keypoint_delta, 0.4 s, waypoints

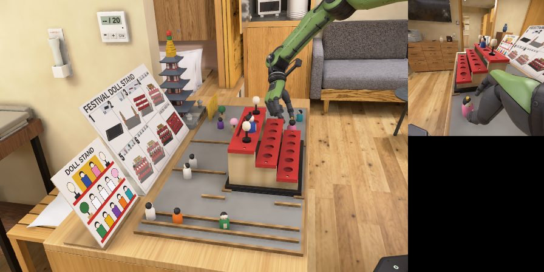R 253 524 1156, 35 86 -38, -67 -5 -74, 26, tips 15 19 124, 15 76 125, 6 43 74, -10 40 66. Base. Camera 592, -3 45 89, 100 7 0

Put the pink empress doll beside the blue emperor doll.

R518525477487511521484510511t500500500i500500500m500500500r500500500
